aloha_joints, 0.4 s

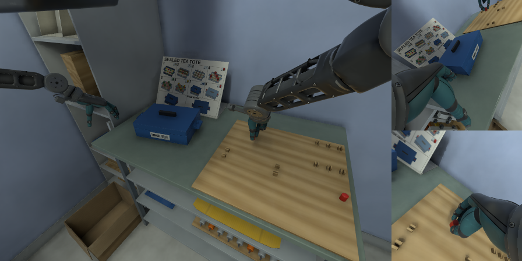R joints -19 64 -34 105 -7 -37 87, 343 -409 98, 0 0 -100, 97 -25 0, 11, tips 15 33 124, 24 60 125, 7 58 125, -10 41 58. L joints -27 48 -20 112 45 -32 -23, 303 246 113, 0 0 -100, -71 71 0, 96, tips 15 12 123, 21 -106 124, 4 -106 125, -13 -107 122. Torso joints 609. Base. Camera -242 -350 532, 77 23 -59, 26 -97 -5
[-0.468, 0.836, -0.349, 1.947, 0.789, -0.560, -0.405, 1.00, 0.015, 0.012, 0.123, 0.021, -0.106, 0.124, 0.004, -0.106, 0.125, -0.013, -0.107, 0.122, -0.332, 1.126, -0.587, 1.828, -0.127, -0.652, 1.516, 0.12, 0.015, 0.033, 0.124, 0.024, 0.060, 0.125, 0.007, 0.058, 0.125, -0.010, 0.041, 0.058, 0.609, 0.000, 0.000, 0.000]

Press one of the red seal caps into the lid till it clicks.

[-0.468, 0.837, -0.349, 1.947, 0.791, -0.559, -0.406, 1.00, 0.015, 0.012, 0.123, 0.021, -0.106, 0.124, 0.004, -0.106, 0.125, -0.013, -0.107, 0.122, -0.182, 0.942, -0.659, 1.857, -0.097, -0.837, 1.361, 0.00, 0.015, 0.038, 0.123, 0.023, 0.057, 0.124, 0.006, 0.056, 0.124, -0.010, 0.041, 0.058, 0.610, 0.000, 0.000, 0.000]
